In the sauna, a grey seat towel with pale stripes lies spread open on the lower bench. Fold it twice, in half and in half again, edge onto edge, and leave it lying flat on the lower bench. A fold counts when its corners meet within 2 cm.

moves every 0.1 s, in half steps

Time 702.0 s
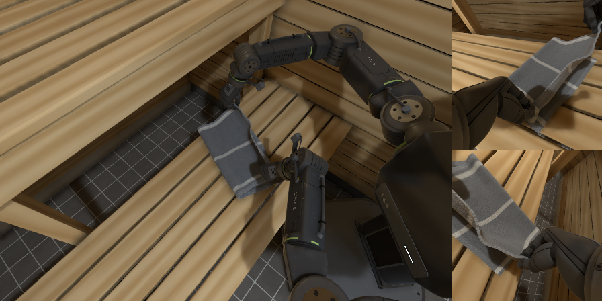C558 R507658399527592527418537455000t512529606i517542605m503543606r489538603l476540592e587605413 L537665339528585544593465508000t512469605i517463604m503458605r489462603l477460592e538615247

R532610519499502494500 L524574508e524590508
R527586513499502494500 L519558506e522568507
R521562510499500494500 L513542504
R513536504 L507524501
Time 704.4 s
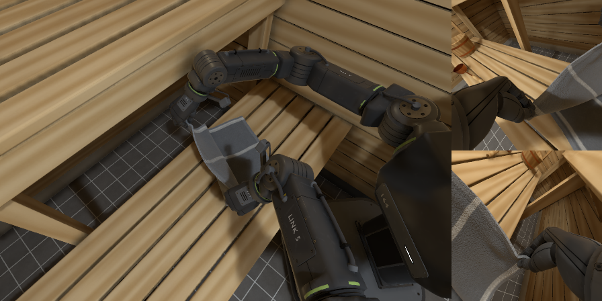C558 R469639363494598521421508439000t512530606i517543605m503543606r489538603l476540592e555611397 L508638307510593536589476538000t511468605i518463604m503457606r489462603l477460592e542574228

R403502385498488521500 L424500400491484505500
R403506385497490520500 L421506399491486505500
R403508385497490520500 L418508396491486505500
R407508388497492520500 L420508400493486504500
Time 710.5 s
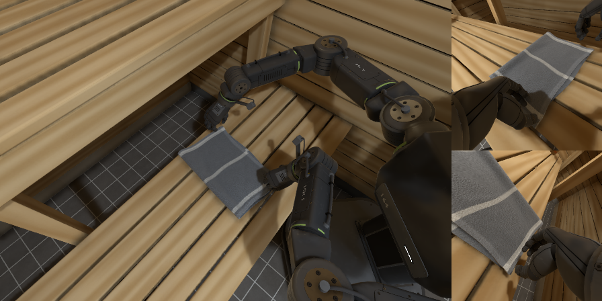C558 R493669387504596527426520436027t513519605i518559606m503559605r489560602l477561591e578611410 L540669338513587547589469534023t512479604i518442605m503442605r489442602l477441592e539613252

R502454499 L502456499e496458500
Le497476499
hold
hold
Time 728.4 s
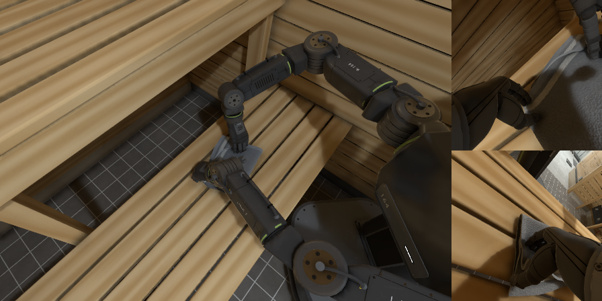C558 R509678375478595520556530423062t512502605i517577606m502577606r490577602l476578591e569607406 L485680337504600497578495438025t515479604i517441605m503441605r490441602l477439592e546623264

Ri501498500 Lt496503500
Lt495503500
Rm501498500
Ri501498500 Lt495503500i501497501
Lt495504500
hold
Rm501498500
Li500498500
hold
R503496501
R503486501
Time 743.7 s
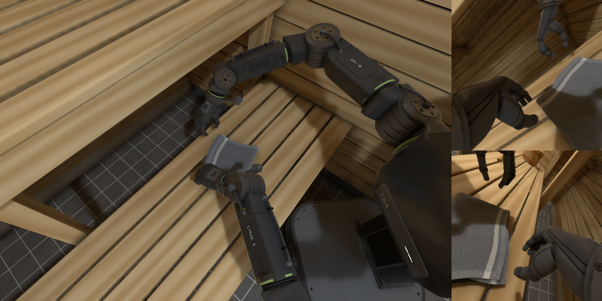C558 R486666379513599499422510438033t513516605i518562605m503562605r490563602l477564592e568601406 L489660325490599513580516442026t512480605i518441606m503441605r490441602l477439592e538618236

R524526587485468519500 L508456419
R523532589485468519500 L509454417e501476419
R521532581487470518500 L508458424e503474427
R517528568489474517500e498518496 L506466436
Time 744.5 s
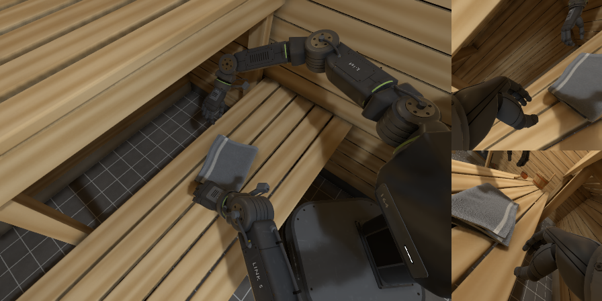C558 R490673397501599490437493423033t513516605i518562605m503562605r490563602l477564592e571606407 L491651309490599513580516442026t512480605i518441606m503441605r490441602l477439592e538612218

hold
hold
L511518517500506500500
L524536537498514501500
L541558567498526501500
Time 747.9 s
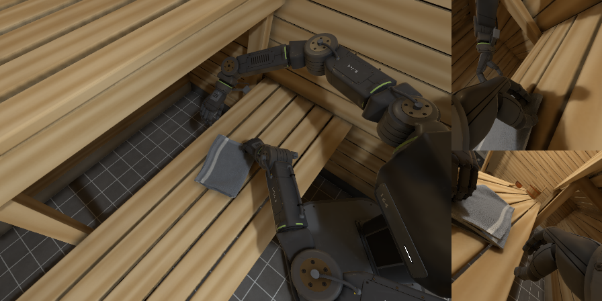C558 R487674395485597479441475423033t513516605i518562605m503562605r490563602l477564592e571610407 L526679360495599511538512408026t512480605i518441606m503441605r490441602l477439592e547631260

R477512489474500540500
R479514490474500540500
R484514495476500537500
R487512497480502531500
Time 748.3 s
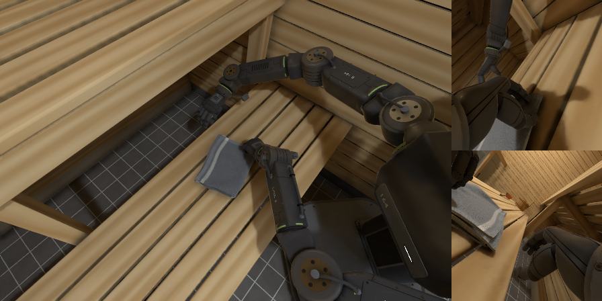C558 R483676393466588466449453428033t513516605i518562605m503562605r490563602l477564592e572620405 L526679360495599511538512408026t512480605i518441606m503441605r490441602l477439592e547631260

hold
hold
R499500498498500505500
hold
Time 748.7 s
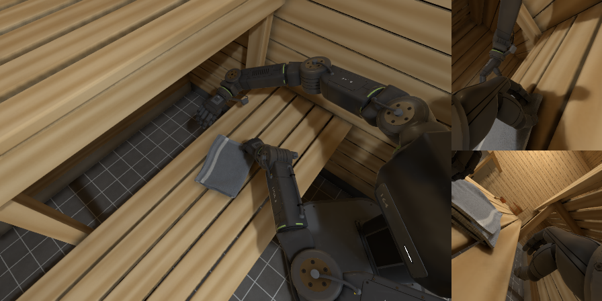C558 R481677393459583462453445431033t513516605i518562605m503562605r490563602l477564592e572626404 L526679360495599511538512408026t512480605i518441606m503441605r490441602l477439592e547631260

R502498499
R502496499500500500500
hold
hold
hold
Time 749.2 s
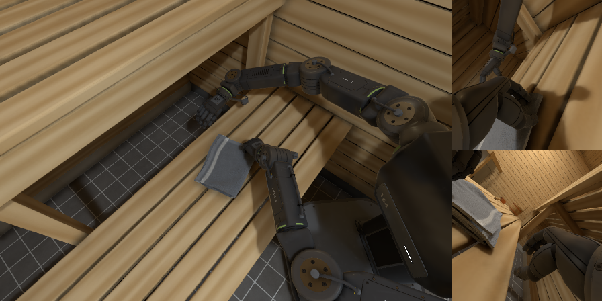C558 R481677393459582461453444431033t513516605i518562605m503562605r490563602l477564592e572626404 L526679360495599511538512408026t512480605i518441606m503441605r490441602l477439592e547631260

R515484494499492503500
R531470491500482504500e517498507
R556464483498474505500e535494516
R573468476499470507500e547494521
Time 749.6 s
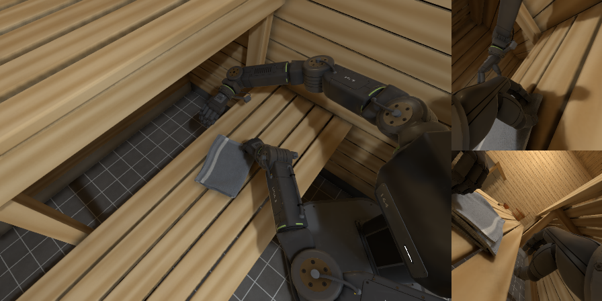C558 R486673391460581458460443428033t513516605i518562605m503562605r490563602l477564592e575625405 L526679360495599511538512408026t512480605i518441606m503441605r490441602l477439592e547631260

R576478477498472505500e548492520
R569488476498478505500e545494517
R548494484499486503500
hold
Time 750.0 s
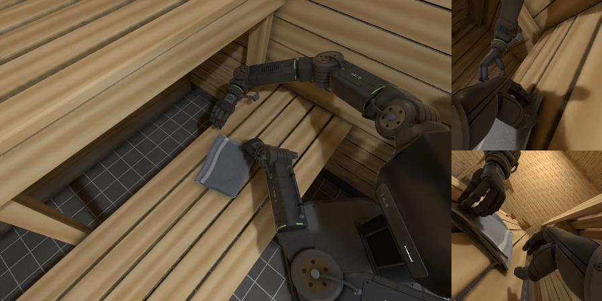C558 R495672388463580453470442424033t513516605i518562605m503562605r490563602l477564592e582624408 L526679360495599511538512408026t512480605i518441606m503441605r490441602l477439592e547631260

hold
hold
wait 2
L498498501
L495500503
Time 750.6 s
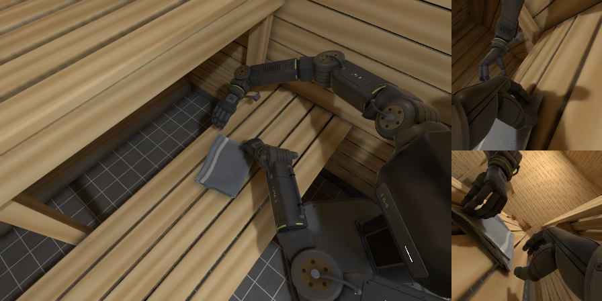C558 R497672388464580453471442424033t513516605i518562605m503562605r490563602l477564592e583623409 L526679360495599511538512408026t512480605i518441606m503441605r490441602l477439592e547631260

L491500505
L488498504
L488496504
L489490501
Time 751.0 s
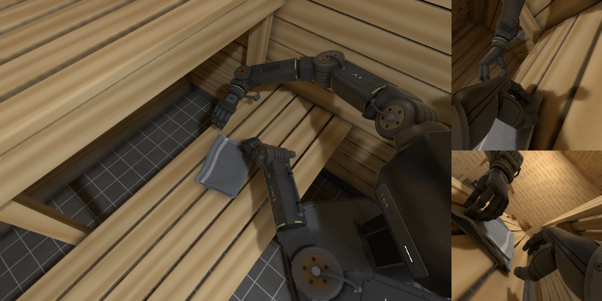C558 R497672388464580453471442424033t513516605i518562605m503562605r490563602l477564592e583623409 L524679361496599511538512408026t512480605i518441606m503442605r490441602l477439592e548630261

L490482494502496499500
L487474484503492501500
L483468462503488501500
L477466442501488502500
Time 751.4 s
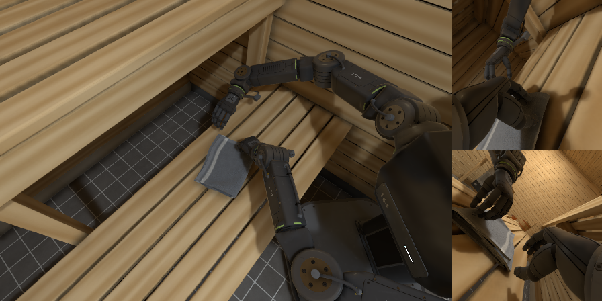C558 R497672388464580453471442424033t513516605i518562605m503562605r490563602l477564592e583623409 L522676360495599512541513410026t512480605i518441606m503441605r490441602l477439592e546630259

L474466423501488502500
L472464413500490500500
L469464404500490500500e474486410
L466462398500490500500e477480406
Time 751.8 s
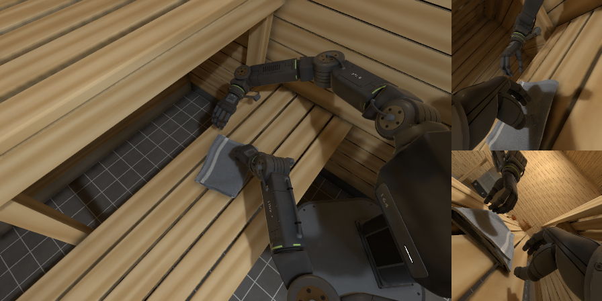C558 R497672388464580453471442424033t513516605i518562605m503562605r490563602l477564592e583623409 L518671347494599512546513412026t512480605i518441606m503441605r490441602l477439592e542629247

L465462397502492499500
L464458395502492499500
L463458393500492500500
L463456393500492500500
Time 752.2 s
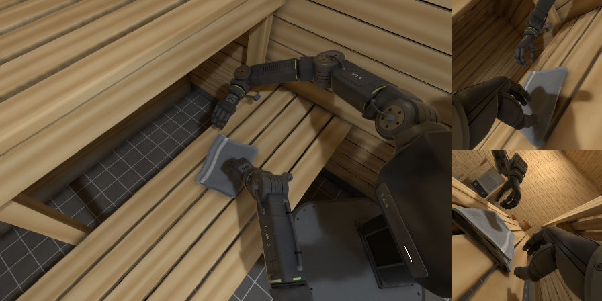C558 R497672388464580453471442424033t513516605i518562605m503562605r490563602l477564592e583623409 L512665331493599512551514415026t512480605i518441606m503441605r490441602l477439592e540626232

L466456403
L472462415500496500500
L482472442
hold
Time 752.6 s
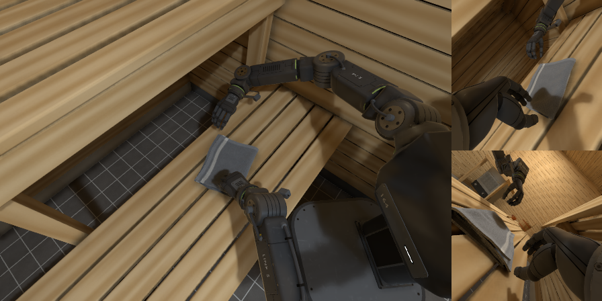C558 R497672388464580453471442424033t513516605i518562605m503562605r490563602l477564592e583623409 L508659319493599512553514416026t512480605i518441606m503441605r490441602l477439592e540623220

hold
hold
hold
R497496490509502495500t500498500i500502500m500502500r500502500l500502500
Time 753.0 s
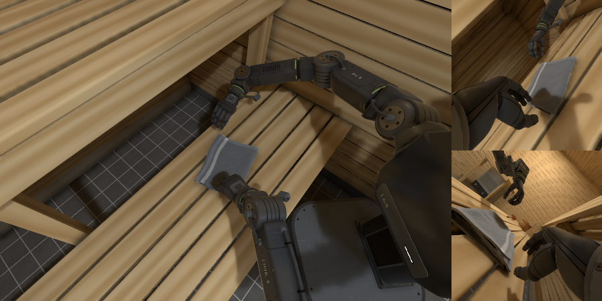C558 R497672388464580453471442424033t513516605i518562605m503562605r490563602l477564592e583623409 L507658316493599512553514416026t512480605i518441606m503441605r490441602l477439592e540622218

R494494479518504491500e507486505
R489492470529510483500e513478509
R489490465535516480500e513472512
R488490463537520476500
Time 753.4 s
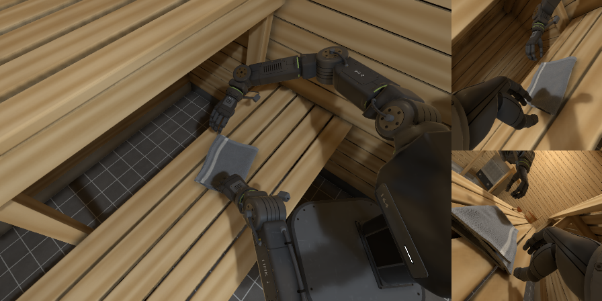C558 R495671384469589467462457418037t513515605i518564605m503564605r490565602l477566592e584621410 L507658316493599512553514416026t512480605i518441606m503441605r490441602l477439592e540622218

R489490465537524476500
R490492467535528476500
R492494471533532476500
R494494474530536476500
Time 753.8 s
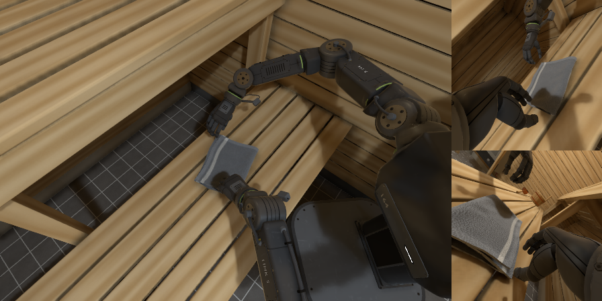C558 R494671380479597488446478419037t513515605i518564605m503564605r490565602l477566592e585615411 L507658316493599512553514416026t512480605i518441606m503441605r490441602l477439592e540622219

R494494479528538476500
R494494480524540477500
R495494482520542478500
R495496487519544479500
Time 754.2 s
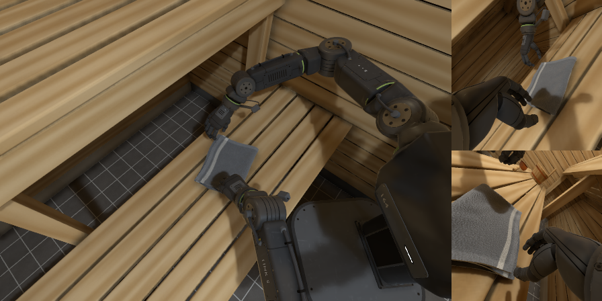C558 R493671378489599503430495429037t513515605i518564605m503564605r490565602l477566592e583614411 L507658316493599512553514416026t512480605i518441606m503441605r490441602l477439592e540622219

R497498490515546481500
R499498494513548482500
R500498496509550482500
R502498495506552486500
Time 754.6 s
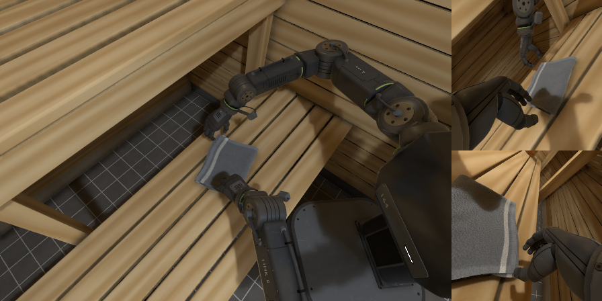C558 R493671377503599511413509451037t513515605i518564605m503564605r490565602l477566592e581615410 L507658316493599512553514416026t512480605i518441606m503441605r490441602l477439592e540622219

R504500498504552487500
R504500498503552492500
R504502500500552496500
R505502502499552498500
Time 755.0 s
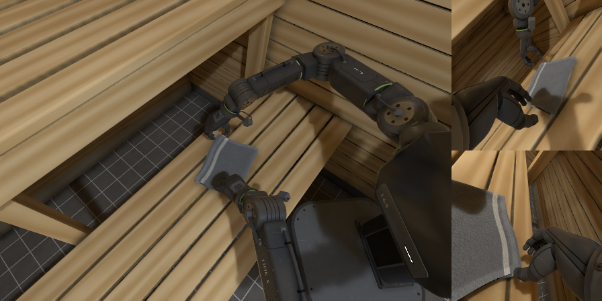C558 R494671376511599511405513473037t513515605i518564605m503564605r490565602l477566592e579616409 L507658316493599512553514416026t512480605i518441606m503441605r490441602l477439592e540622219

R506502504497554499500
R507500505497554499500
R507502505498552501500
R507502505498552501500e491504496
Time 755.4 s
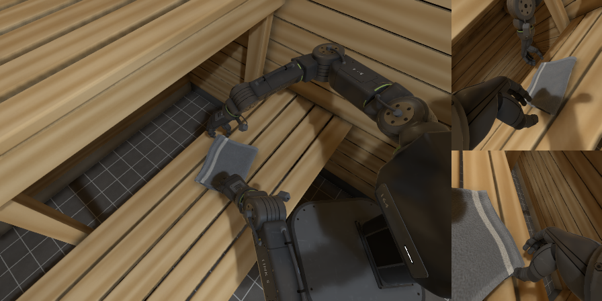C558 R495672377514599505401514504037t513515605i518564605m503564605r490565602l477566592e579617409 L507658316493599512553514416026t512480605i518441606m503441605r490441602l477439592e540622219

R507502505498552501500e491504496
R507502505498552501500e488504495
R508502507498552501500
R508504507498552501500
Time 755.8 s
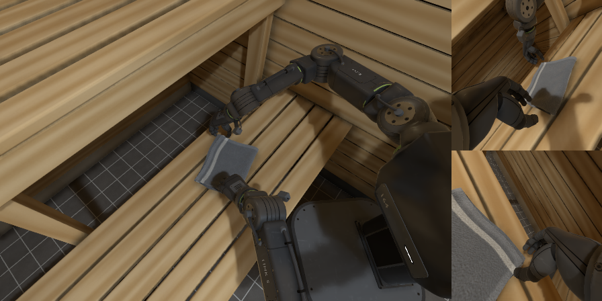C558 R496672378514599500406514531037t513515605i518564605m503564605r490565602l477566592e578618408 L507658316493599512553514416026t512480605i518441606m503441605r490441602l477439592e540622219

R508504507498552501500
R507504505498554501500
R507504505500552500500e482506491
R505502506500546500500e478492493
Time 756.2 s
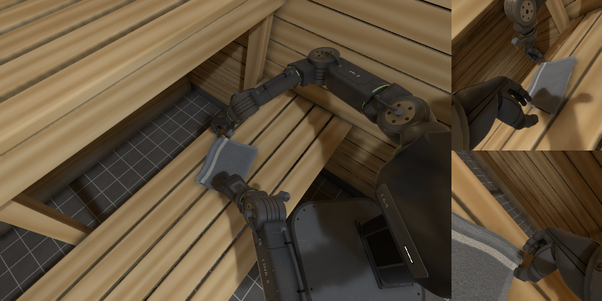C558 R497673379513599495418514556037t513515605i518564605m503564605r490565602l477566592e576619407 L507658316493599512553514416026t512480605i518441606m503441605r490441602l477439592e540622219

R505502504500538500500e480480497
R505500504500526500500
hold
hold
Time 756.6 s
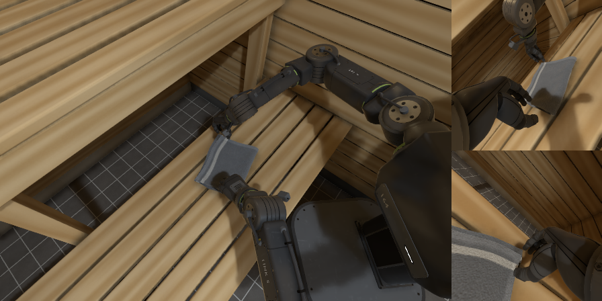C558 R497674380513599493427514567037t513515605i518564605m503564605r490565602l477566592e574617407 L507658316493599512553514416026t512480605i518441606m503441605r490441602l477439592e540622219

hold
hold
R502510499499504503500
R501524502499506503500
R501532502500508504500
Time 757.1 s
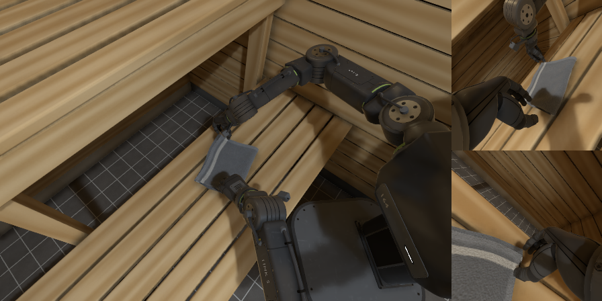C558 R497675380512599493428514568037t513515605i518564605m503564605r490565602l477566592e574617407 L507658316493599512553514416026t512480605i518441606m503441605r490441602l477439592e540622219

R502534504499508503500
R503528501
R503522501
R502514499
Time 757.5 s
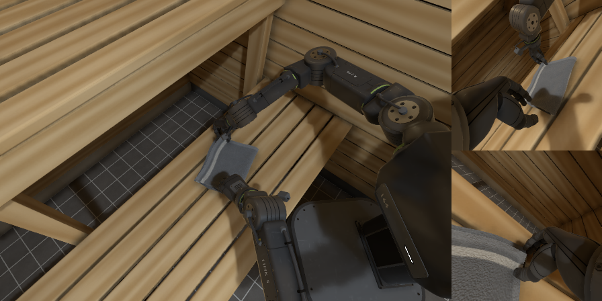C558 R497680380510599492430513570037t513514605i518564605m503564605r490565602l477566592e573619406 L507658316493599512553514416026t512480605i518441606m503441605r490441602l477439592e540622219

R502508499
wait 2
R502502499
hold
Rt500500499
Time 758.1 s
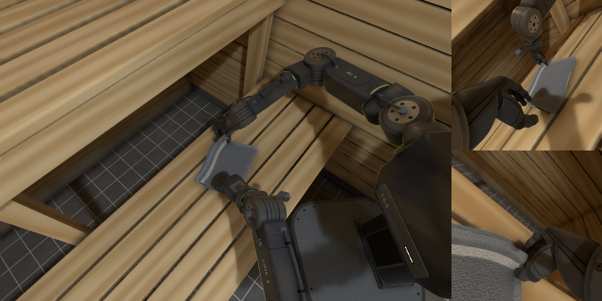C558 R497681380510599492430513571037t513514604i518564605m503564605r490565602l477566592e573619406 L507658316493599512553514416026t512480605i518441606m503441605r490441602l477439592e540622219

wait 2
Ri499501501
Rt500502501i500498501m500497500r500497500l500498500
R502500499501502502500t500504501i500496500m500496500r500496500l500496500
R504502498t500501501i500498500m500499500r500496500
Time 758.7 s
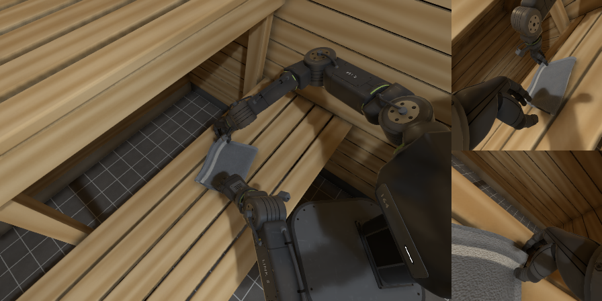C558 R497681380510599492431513571034t513515605i518561606m503561605r490562602l477563592e573619406 L507658316493599512553514416026t512480605i518441606m503441605r490441602l477439592e540622219

R505502497503504501500t500506499i500495499m500498499r500493500l500493500
R505502497502504499500t501513498i500493499m500497499r500494500
R505502497t501516497i500491498m500495499
R505502497500504500500r500497500l500497500
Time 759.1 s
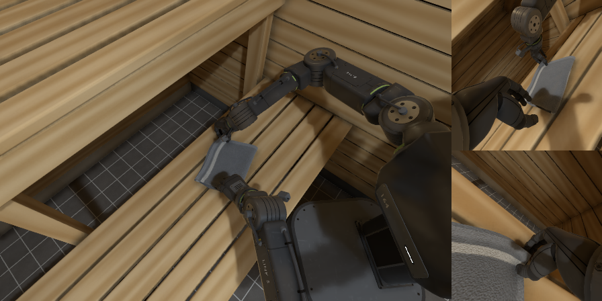C558 R498681380510599492432513572020t513524603i518554604m503558604r490556602l476558592e573619406 L507658316493599512553514416026t512480605i518441606m503441605r490441602l477439592e540622219

Rt501508498m500497499r500497500l500497500
Rt500503500i500499500m500498500r500496500l500496500
Rt500500501
Rt500499501i500500501m500500501
Rm500500501r500498500l501498500
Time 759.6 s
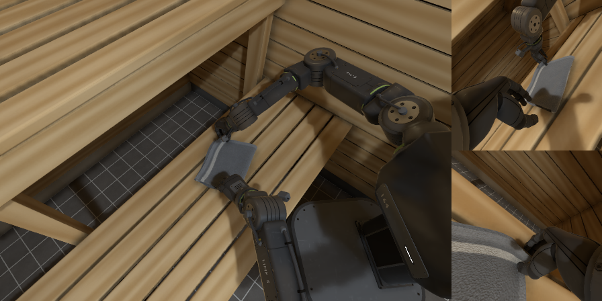C558 R498681380510599491433513573017t513525604i518555605m503556605r490551602l477553592e573620406 L507658316493599512553514416026t512480605i518441606m503441605r490441602l477439592e540622219

Rt500498500
Ri500498500m500499500r500498500l500498500
hold
Rt500498501i500499500
hold
R501500497t500498501i500501500r500501500l500501500
R501492497t500495501i500504500m500503500r500506500l500506500
R501480497t500491501i500508500m500507500r500508500l500511500
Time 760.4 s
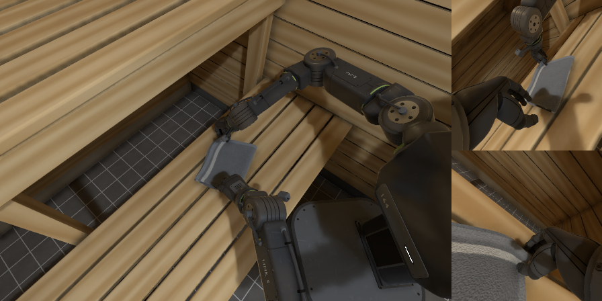C558 R498681380510599492433513573019t513524604i518555605m503556605r490551602l476553592e573619406 L507658316493599512553514416026t512480605i518441606m503441605r490441602l477439592e540622219

R500464500t500490501i500509500m500508500r500512500l500510500e497480504
R496446502t500491500m500506500l501510500e495458507
R492428506502498499500t500494500r500507500e490440507
R491420509t500498500e493432508
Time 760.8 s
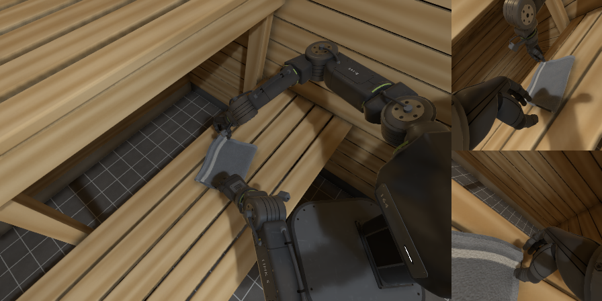C558 R497673380510599492433513573038t512513604i518564605m503564605r490563602l477566592e573615407 L507658316493599512553514416026t512480605i518441606m503441605r490441602l477439592e540622219

R491426509e494440505
R493444508t500501500e495454503
R496466505t500501500
hold
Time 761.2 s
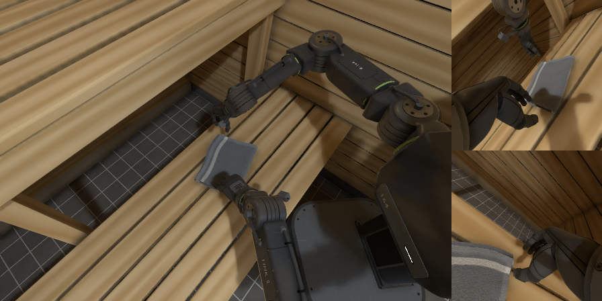C558 R496665381510599492432513572037t512514604i518564605m503564605r490564602l477566592e572607408 L507658316493599512553514416026t512480605i518441606m503441605r490441602l477439592e540622219

R500492500
hold
hold
hold
R496496502500492504500
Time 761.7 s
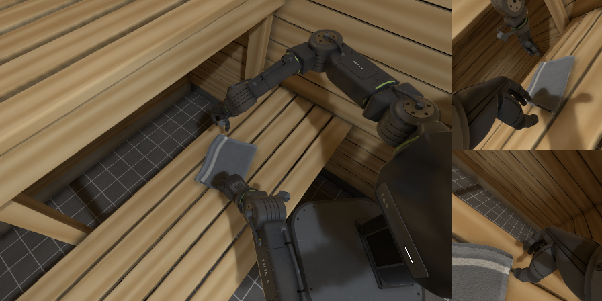C558 R496664382511599492432513572037t512514605i518564605m503564605r490564602l477566592e572606408 L507658316493599512553514416026t512480605i518441606m503441605r490441602l477439592e540622219

R493496504500482509500
R487496509501470515500
R484496513501462520500
R483496515502458521500
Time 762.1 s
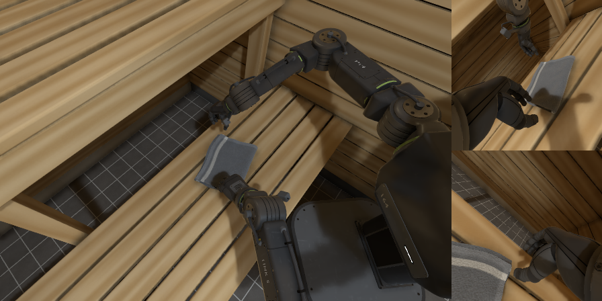C558 R494664383504600494421507561037t512514605i518564605m503564605r490564602l477566592e575606409 L507658316493599512553514416026t512480605i518441606m503441605r490441602l477439592e540622219

R483496515500454522500
R483498515501454524500
R483498515501454524500
R485500514501454524500
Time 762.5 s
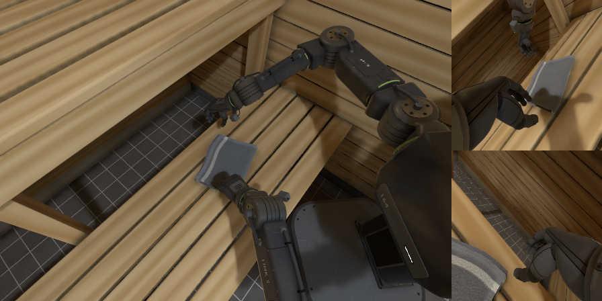C558 R491664385495600494410498543037t512514605i518564605m503564605r490564602l477566592e581605411 L507658316493599512553514416026t512480605i518441606m503441605r490441602l477439592e540622219

R485502514501454524500
R487504514501454524500
R486504512501454524500
R488504513501454524500
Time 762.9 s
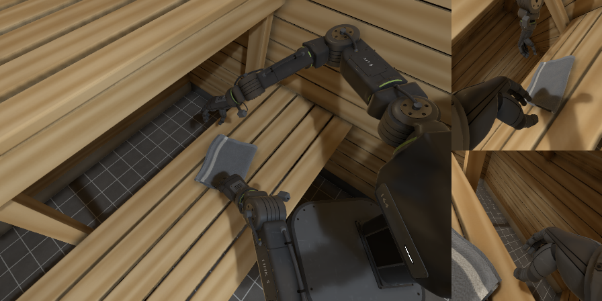C558 R488665388483598492403485516037t512514605i518564605m503564605r490564602l477566592e586605412 L507658316493599512553514416026t512480605i518441606m503441605r490441602l477439592e540622219

R488504511501452524500
R490506512501452524500
R489508510501454524500
R491508509500458522500
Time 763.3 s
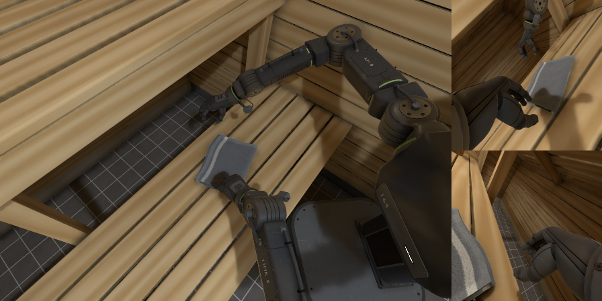C558 R486666389475596486404473491037t512514605i518564605m503564605r490564602l477566592e587605413 L507658316493599512553514416026t512480605i518441606m503441605r490441602l477439592e540622219

R491506509502462521500
R492506511503466519500
R492508511504464521500
R491508509502462521500
